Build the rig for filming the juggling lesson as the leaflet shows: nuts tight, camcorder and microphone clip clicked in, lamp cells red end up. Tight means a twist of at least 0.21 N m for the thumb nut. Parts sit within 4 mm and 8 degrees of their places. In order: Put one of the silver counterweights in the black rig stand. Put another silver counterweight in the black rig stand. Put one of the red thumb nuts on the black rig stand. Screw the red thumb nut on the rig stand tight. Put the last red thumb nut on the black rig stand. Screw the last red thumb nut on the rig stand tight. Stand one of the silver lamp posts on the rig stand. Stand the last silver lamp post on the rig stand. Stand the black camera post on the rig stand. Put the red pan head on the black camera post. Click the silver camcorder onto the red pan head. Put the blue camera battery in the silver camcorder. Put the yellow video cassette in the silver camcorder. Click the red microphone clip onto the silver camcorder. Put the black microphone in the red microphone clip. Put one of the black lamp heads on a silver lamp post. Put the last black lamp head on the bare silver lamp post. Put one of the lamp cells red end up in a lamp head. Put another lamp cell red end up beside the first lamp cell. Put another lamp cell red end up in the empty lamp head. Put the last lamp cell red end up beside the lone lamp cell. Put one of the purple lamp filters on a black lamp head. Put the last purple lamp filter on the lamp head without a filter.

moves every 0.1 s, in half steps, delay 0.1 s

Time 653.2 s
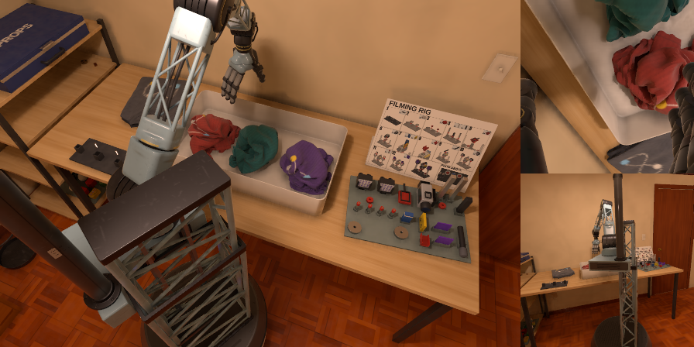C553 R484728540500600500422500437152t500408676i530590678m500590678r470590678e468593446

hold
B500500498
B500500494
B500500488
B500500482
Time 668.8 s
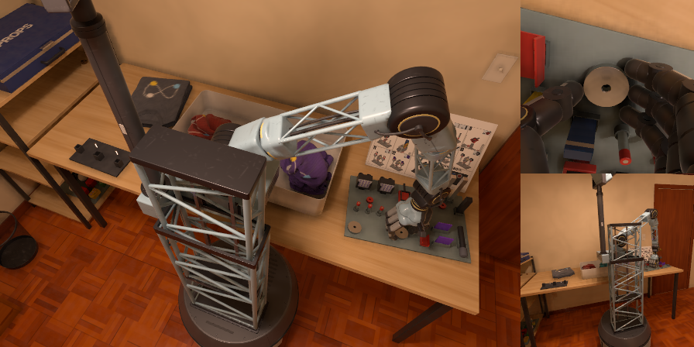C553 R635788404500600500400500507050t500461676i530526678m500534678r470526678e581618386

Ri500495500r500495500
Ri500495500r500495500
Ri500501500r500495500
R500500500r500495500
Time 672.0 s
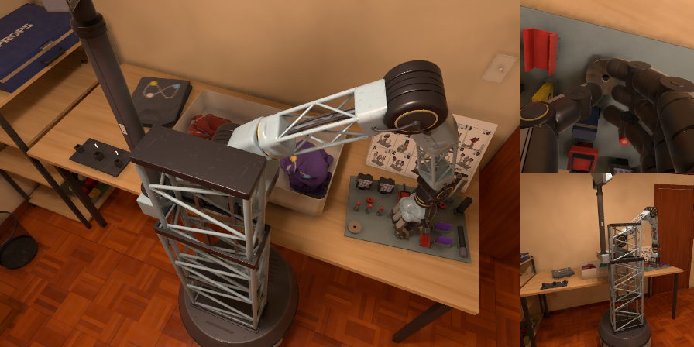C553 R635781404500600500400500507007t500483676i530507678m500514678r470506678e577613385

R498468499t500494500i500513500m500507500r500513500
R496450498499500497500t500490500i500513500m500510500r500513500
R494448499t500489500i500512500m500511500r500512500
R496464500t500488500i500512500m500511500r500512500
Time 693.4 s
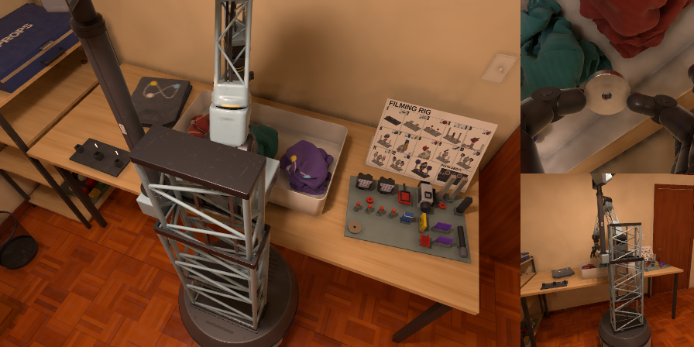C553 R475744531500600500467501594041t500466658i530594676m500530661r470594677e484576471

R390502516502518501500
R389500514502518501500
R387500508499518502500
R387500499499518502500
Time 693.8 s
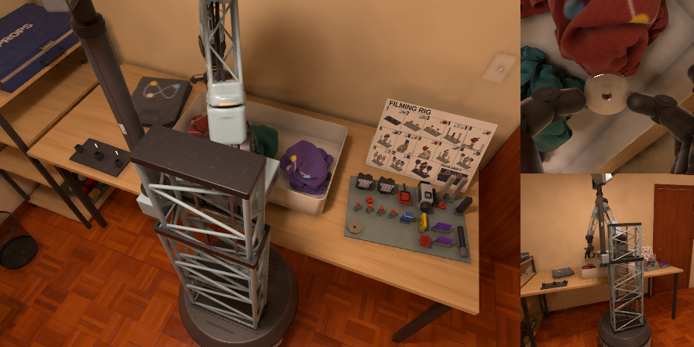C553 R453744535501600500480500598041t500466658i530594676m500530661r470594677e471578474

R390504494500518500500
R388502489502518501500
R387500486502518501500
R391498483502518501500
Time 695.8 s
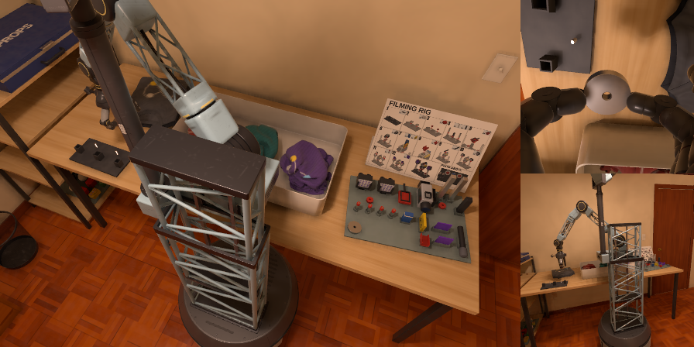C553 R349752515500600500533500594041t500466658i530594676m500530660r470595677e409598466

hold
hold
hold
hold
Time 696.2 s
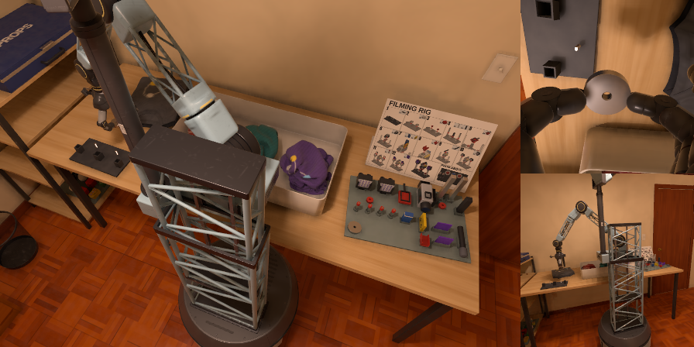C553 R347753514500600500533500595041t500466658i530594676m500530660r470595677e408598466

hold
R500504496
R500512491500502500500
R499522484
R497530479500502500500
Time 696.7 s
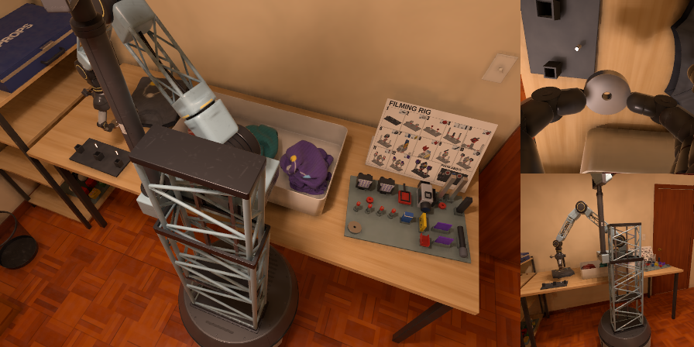C553 R347754514500600500533500594041t500466658i530594676m500530660r470595677e408599466

R497538470500504500500
R496544463
R495546460500504500500
R493542463
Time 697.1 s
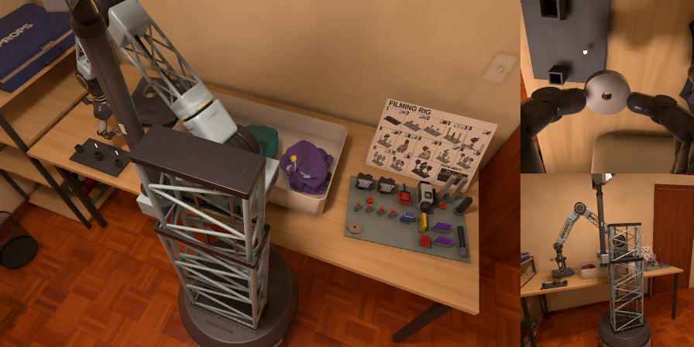C553 R346762508500600500535500594041t500466658i530594676m500530660r470595677e403602465

R496538467499502502500
R499532471501502503500
R500524478
R499514484500502500500
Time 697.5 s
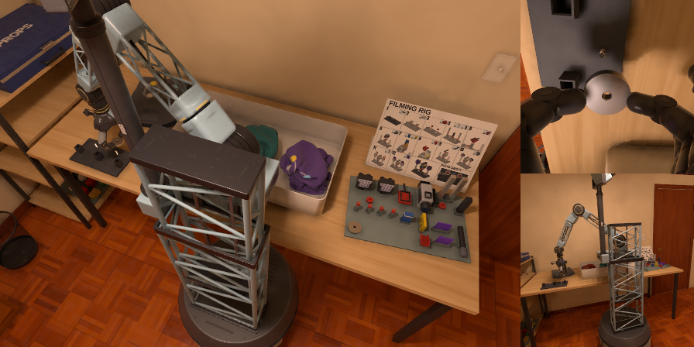C553 R345771501499600500537500593041t500466658i530594676m500530660r470594677e399606464

R499508493
hold
hold
hold
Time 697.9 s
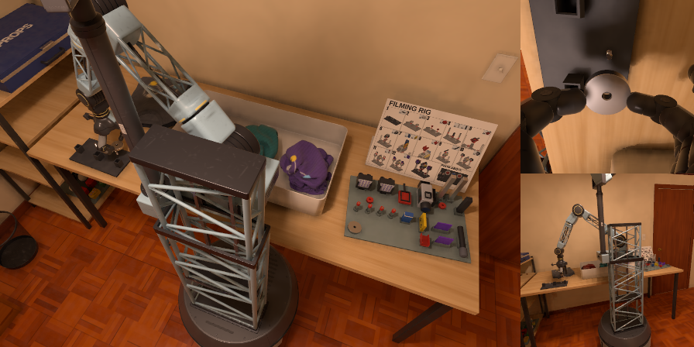C553 R345773499500600500538500593041t500466658i530594676m500530660r470595677e397607464

hold
R494504504
R488508507
R480514510
R477514511
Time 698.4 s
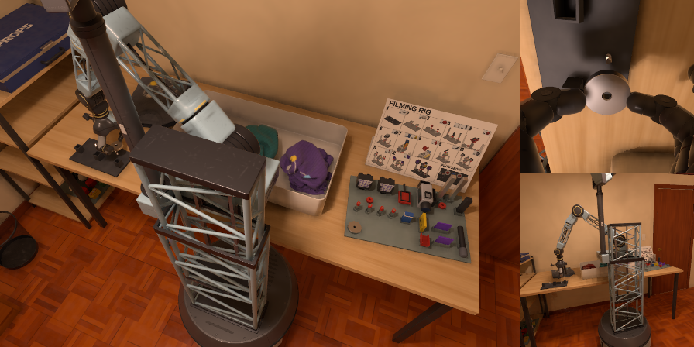C553 R343775500500600500538500593041t500466658i530594676m500530660r470595677e396608464

R480514510
R482514509
R488516506
R492520503
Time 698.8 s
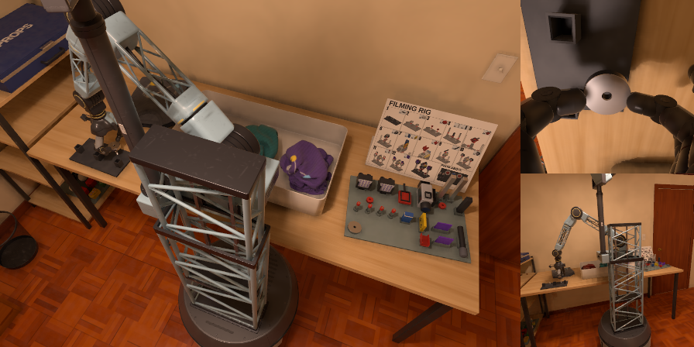C553 R339778502500600500538500593041t500466658i530594676m500530660r470595677e393613466

R496518503
R499512502
hold
hold
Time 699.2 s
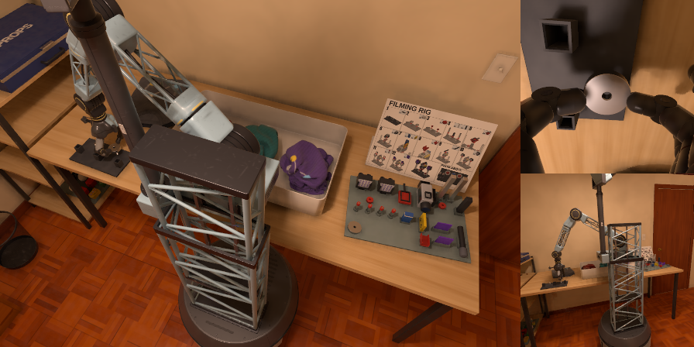C553 R338781503500600500538500593041t500466658i530594676m500530660r470595677e391616467

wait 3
R500502500
R500504500
R500508500
R500508500
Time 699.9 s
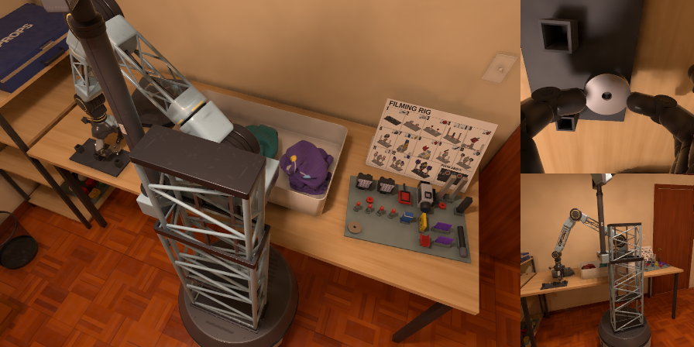C553 R338782503500600500538500593041t500466658i530594676m500530660r470595677e391616467

R501508498
R500498500
hold
hold
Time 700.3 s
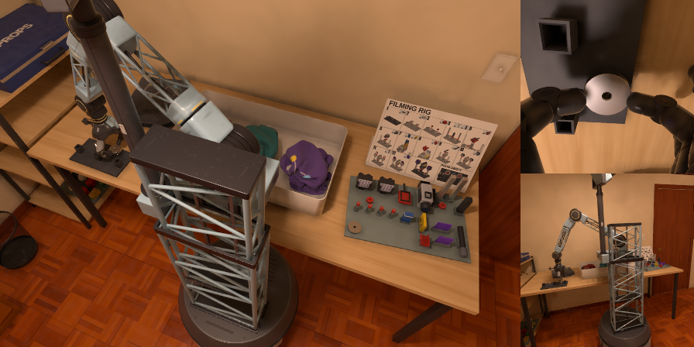C553 R338783502500600500538500593041t500466658i530594676m500530660r470594677e390617467

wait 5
R501498498
R501500498
R504502497
R503504499
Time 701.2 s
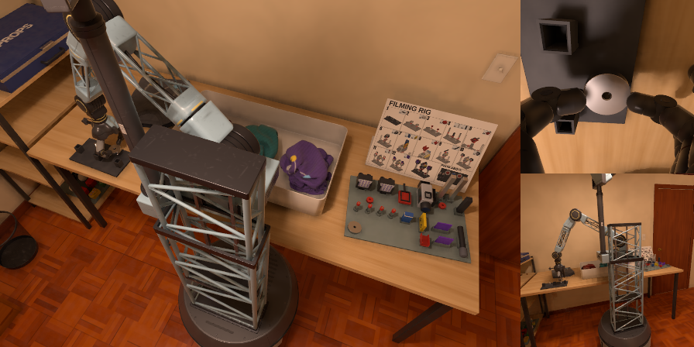C553 R338783502500600500538500593041t500466658i530594676m500530660r470595677e391617467

R501506498
R500506500
R500508500
R500510500
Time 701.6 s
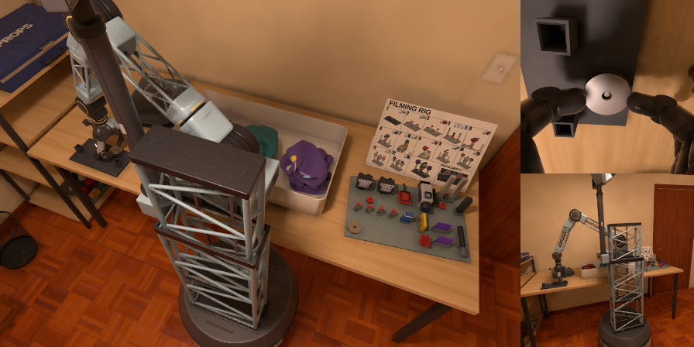C553 R338785502500600500538500593041t500466658i530594676m500530660r470595677e390618467

R500510500
R500510500
R500510500
R500512500
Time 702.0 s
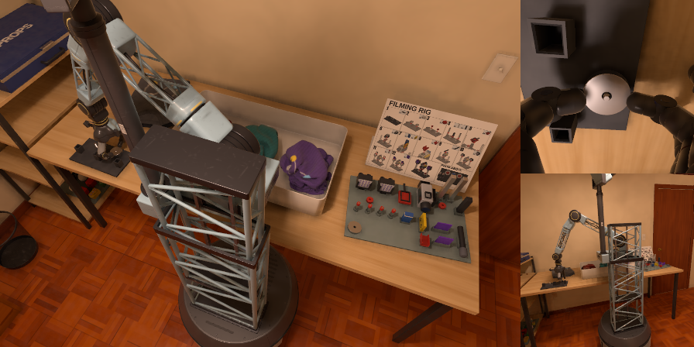C553 R338787502500600500538500593041t500466658i530594676m500530660r470595677e389620468

R500510500
R501506498
R501504498
hold
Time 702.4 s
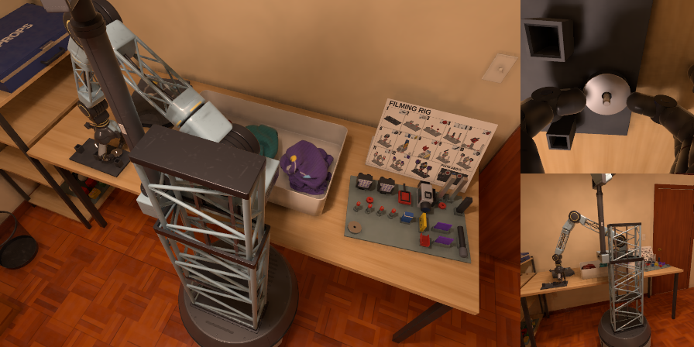C553 R338789502500600500538500593041t500466658i530594676m500530660r470595677e388621469

hold
R501502498t500508497m500488495
Rt500503499m500495498
Rt500499500m500500501
Rm500501500
Rt500498500
Rm500502500
Rt500497500m500503500
Rt500494504i500507497m500507505r500507497
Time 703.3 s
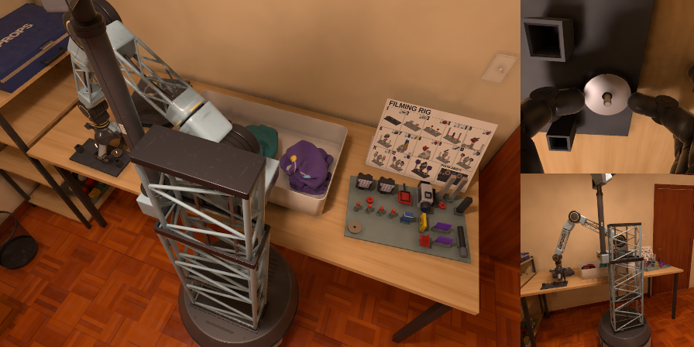C553 R338790502500600500538500593044t500464658i530594676m500532660r470595677e388622468

Rt500494507i500516491m500510509r500517491
Ri500517491m500506507r500521487
Ri500516490m500501502r500519487
Rt500500501i500514490r500512491
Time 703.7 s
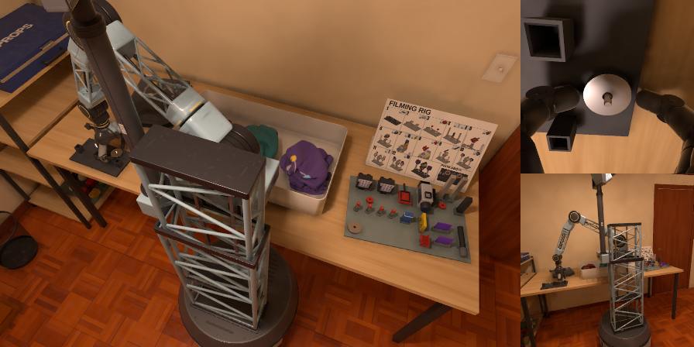C553 R338790502500600500538500593059t500458665i530611668m500541668r470613667e388622468

Rt500499501i500511491m500499500r500508493
R500500500t500499499r500504496
R500498500i500504497r500505496
R500494500t500498499
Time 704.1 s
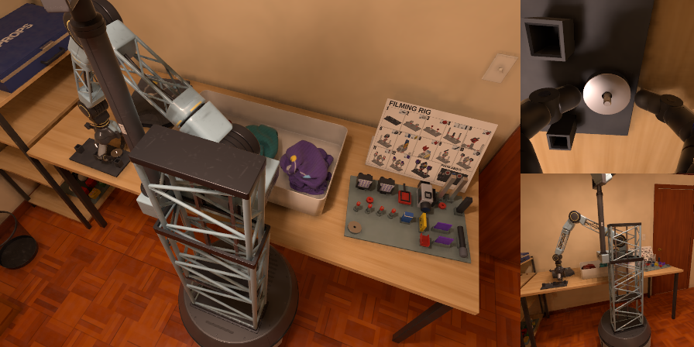C553 R338789502499600500538500593057t500459665i530623658m500540668r470620661e388621469

R500488500t500499500
R502482501r500501499
R502478501t500500501
R500482500
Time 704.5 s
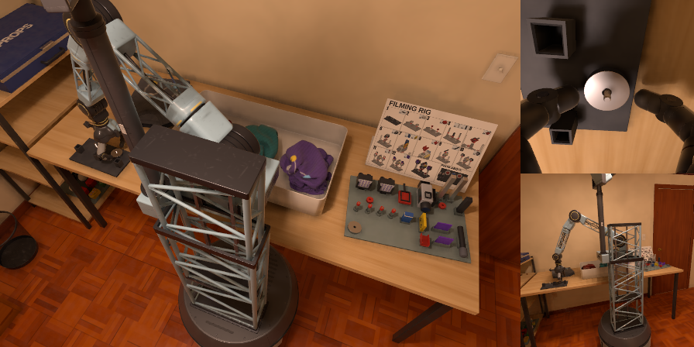C553 R338787502499600500538500593058t500458665i530625657m500540668r470625657e389620468

hold
hold
hold
R502488501
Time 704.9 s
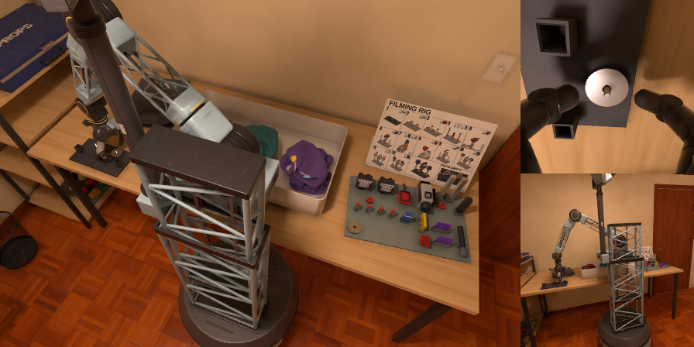C553 R338785502499600500538500593058t500458665i530625657m500540668r470625657e390618467

R501474503
R500454500
R501438498
R502416496
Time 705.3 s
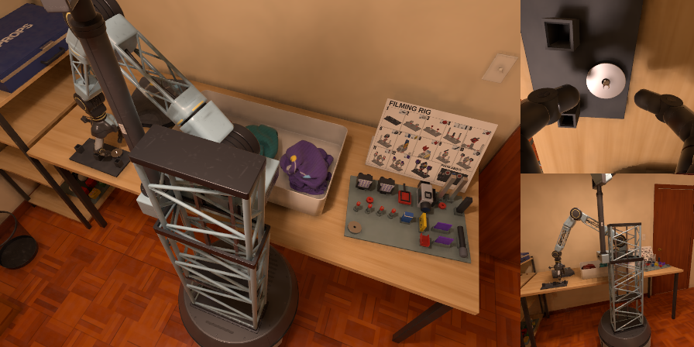C553 R338779502499600500538500593058t500458665i530625657m500540668r470625657e392615466

R506400501
R519384507501504498500
R540378515501508498500
R576378525498520499500
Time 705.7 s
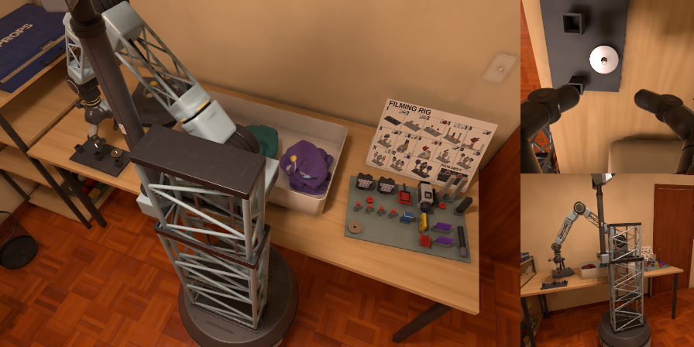C553 R341758503499600501539499592058t500458665i530624657m500540668r470625657e400602460

R612388538498530499500
R651422550498538499500
R674460554498540499500
R688488557498542499500
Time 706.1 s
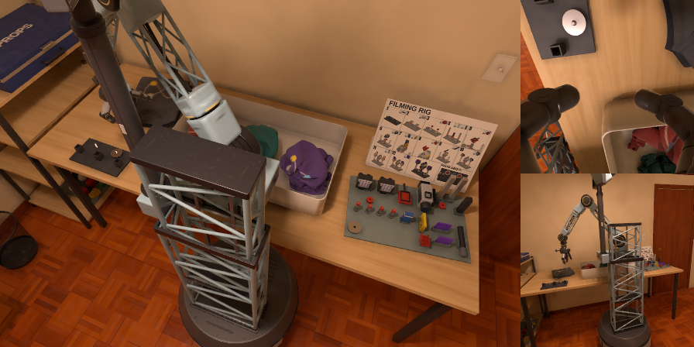C553 R365738511499600501558500581058t500458665i530624657m500540668r470625657e419585455

R688498557499542497500
R686500556499542497500
R686500556499542497500
R692502552499542497500
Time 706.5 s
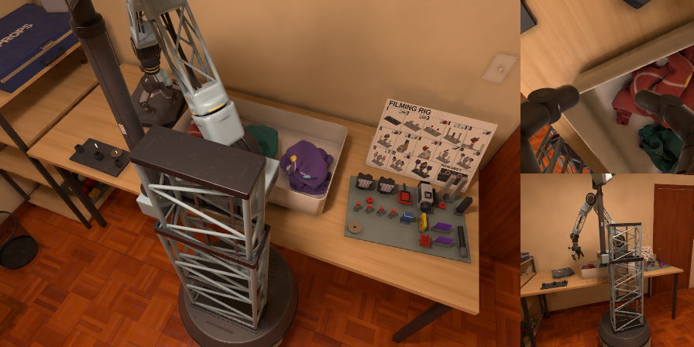C553 R403737522499600500580501560058t500458665i530624657m500540668r470625657e436578458

R694502544501540498500
R693498528501540498500
R693494515501542498500
R694492497499542497500
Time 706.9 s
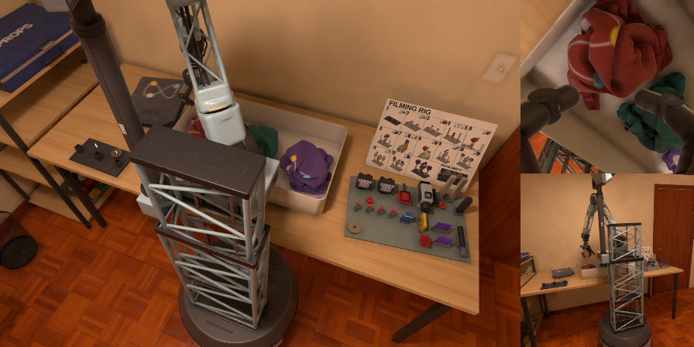C553 R443737530499600500594501535058t500458665i530624657m500540668r470625657e451575462

R695494482499540497500
R690496473501540498500
R687498465501542498500
R681502456499540497500
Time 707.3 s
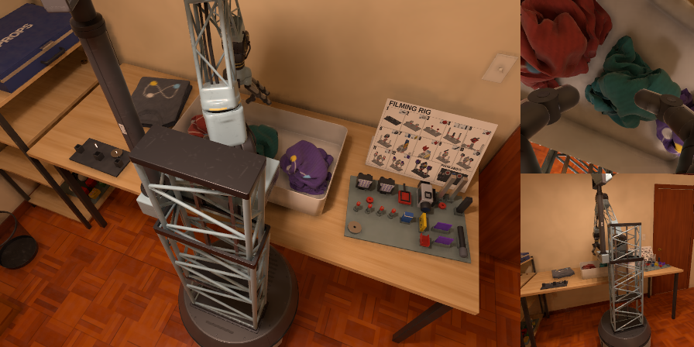C553 R482736526499600501600501506058t500458665i530624657m500540668r470625657e466572461

R675504449499538497500
R670504442499538497500
R666502440499536497500
R662500435499536497500
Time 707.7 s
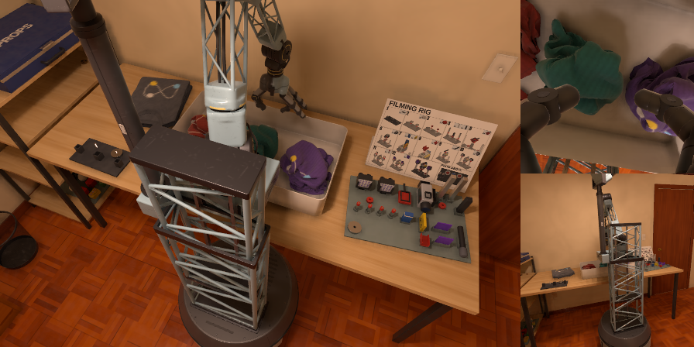C553 R518737514499600501598501478058t500458665i530624657m500540668r470625657e480572461

R658500425499536497500
R656500415499538497500
R651500406499538497500
R647502402499538497500
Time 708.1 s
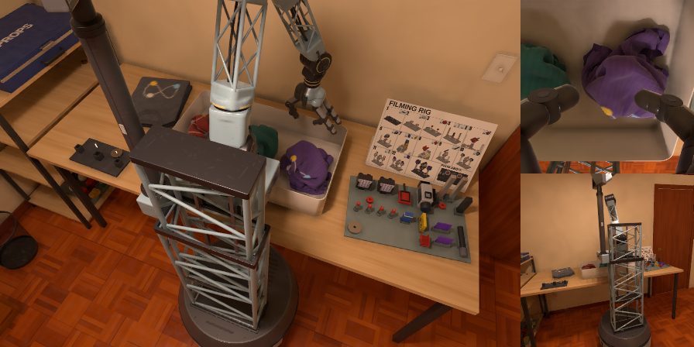C553 R550737498499600501589501454058t500458665i530624657m500540668r470625657e494573461

R636498388499536497500
R627496374498536499500
R608496359498538499500
R591500351498538499500
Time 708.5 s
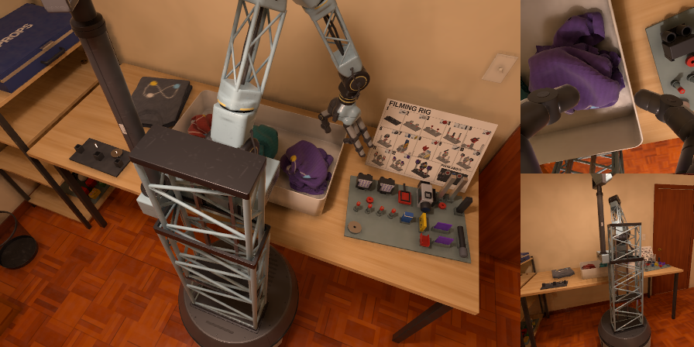C553 R577736474499600501573501432058t500458665i530624657m500540668r470625657e508575459

R568502340499536497500
R544504333499532497500
R525508328499526497500e543504465
R511516328498514499500e548516492
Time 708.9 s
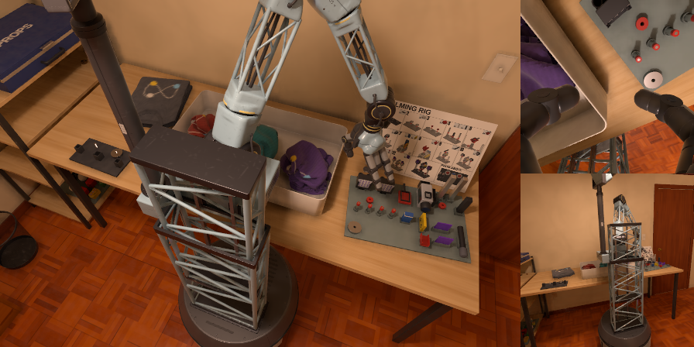C553 R590737441500600501554501416058t500458665i530624657m500540668r470625657e520575451

R506534348e565536518
R505564387e587558537
R505590425e601574544
R504606455e606576524
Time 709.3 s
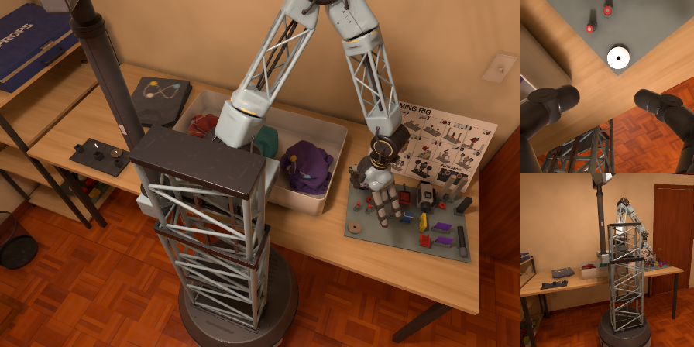C553 R591746413500600501551502414058t500458665i530625657m500540668r470625657e534581451

R502610477
R502598492
R500578500
R500554504
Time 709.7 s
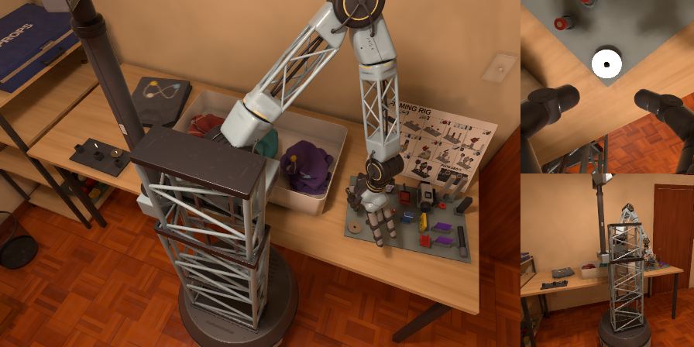C553 R592767408499600500551501414058t500458665i530624657m500540668r470625657e555596452

R498538504e529522490
R499520502
hold
hold
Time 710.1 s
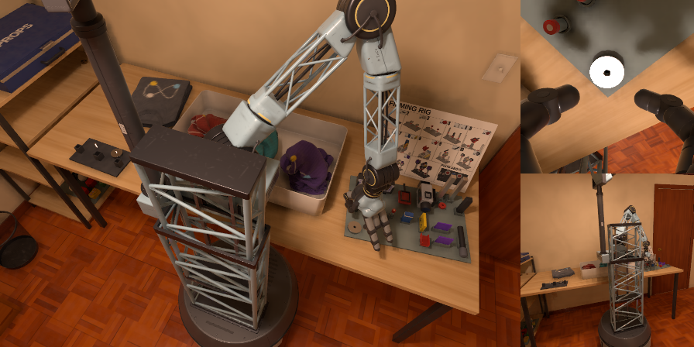C553 R592774408500600500551500414058t500458665i530624657m500540668r470625657e562601450

hold
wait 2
R502500501
hold
hold
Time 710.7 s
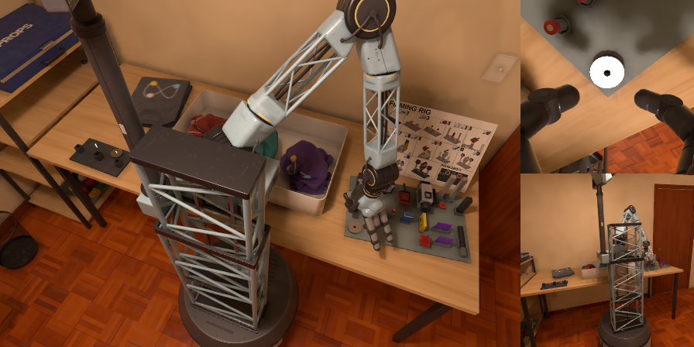C553 R592774408500600500551500414058t500458665i530624657m500540668r470625657e562601449

hold
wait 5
R499514502t500502497m500499499
R499530502t500503499m500495499r500499501
R500540500t500501498m500499498r500500499
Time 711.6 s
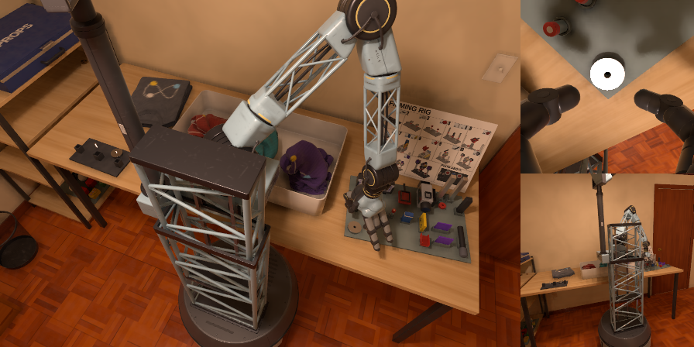C553 R592776409500600500551500414056t500459664i530624657m500539667r470625657e563602449

R500542500t500501500m500497499r500499500
R498540499t500505499i500497503m500492498r500495504
R496536498t500500499i500500499m500501498r500501499
R498526499t500501500i500500499m500499499r500501500
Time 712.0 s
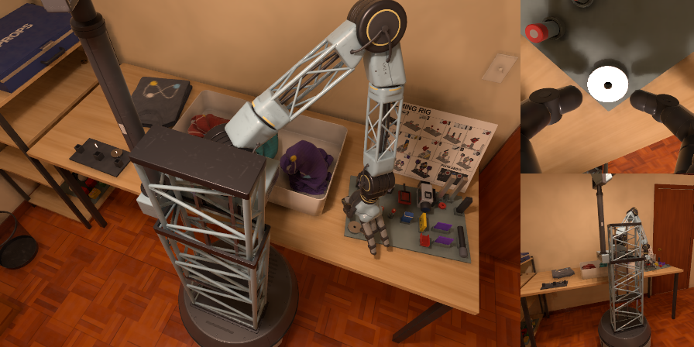C553 R591785408500600500551500414047t500463663i530623658m500533665r470622659e569608446

R498518499t500498500i500502498m500505500r500503498
Rt500498500r500501499
hold
Rm500501500r500501499
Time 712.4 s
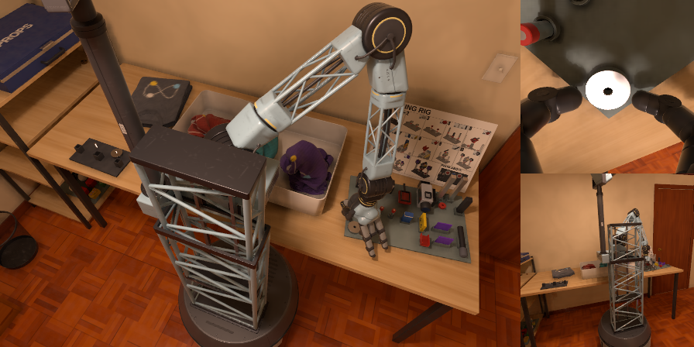C553 R591788408500600500551500414053t500461662i530625657m500537665r470623658e572610444

Rr500504496
R500502500
R503504499
R505506498
R504508500
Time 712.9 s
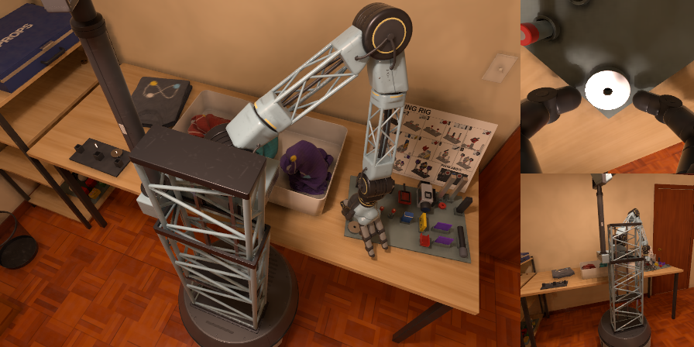C553 R591788408500600500551500414054t500460663i530625657m500538665r470622659e573611443

R500510500
R497510501
R500508500
R502508501
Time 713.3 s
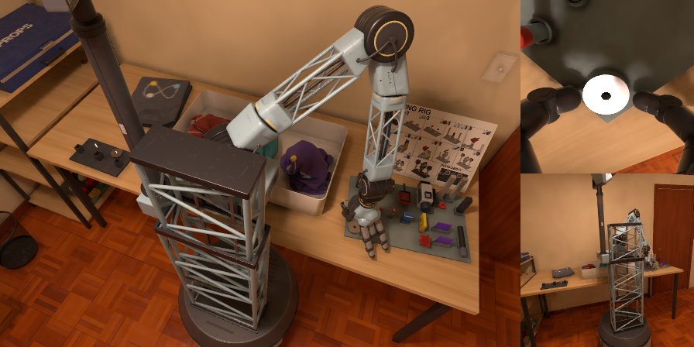C553 R592790408500600500551500414054t500460663i530625657m500538665r470622660e574612443

R502506501
R500506500
hold
R500500500
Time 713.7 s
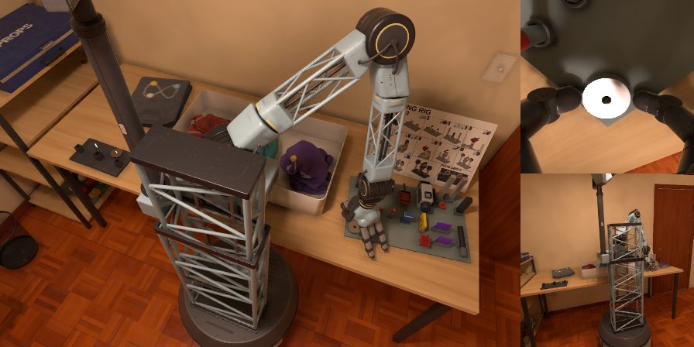C553 R592791408500600500551500414054t500460662i530625657m500538665r470622660e575613442

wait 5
Rm500500499r500503497
Rt500504496m500496496
R498500499t500507496m500493496
Rt500510496m500491497
Rt500498502m500501500
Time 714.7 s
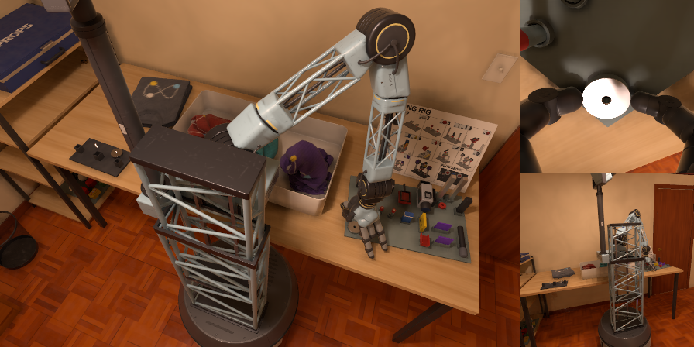C553 R592791408500600500551500414047t500464660i530625657m500534661r470621660e575613442

Rt500498503i500496503m500499500r500502499
Ri500493506m500498499r500498502
R500502500t500501500i500492506m500497498r500496504
R500504500i500492506r500494505
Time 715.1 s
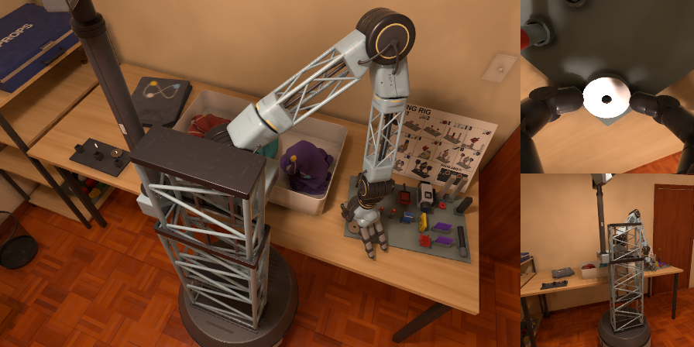C553 R592791408500600500551500414047t500463661i530621660m500533661r470621660e575613442

R500506500t500504495i500492506m500496498
R500506500t500503496i500494504r500497502
Ri500494504r500498501
R500504500i500494504m500497500
